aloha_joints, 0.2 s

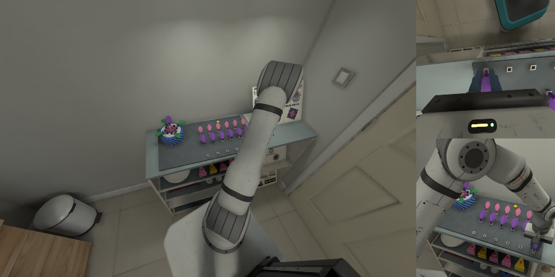R joints 58 39 102 -3 41 -40, 332 -457 63, -5 2 -100, 27 96 0, 18. Torso joints 513. Camera -8 109 724, 58 -35 -73, -51 -86 0
[1.019, 0.677, 1.789, -0.052, 0.717, -0.701, 0.16, 0.513]

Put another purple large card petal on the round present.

[1.016, 0.699, 1.786, -0.053, 0.699, -0.696, 0.16, 0.513]
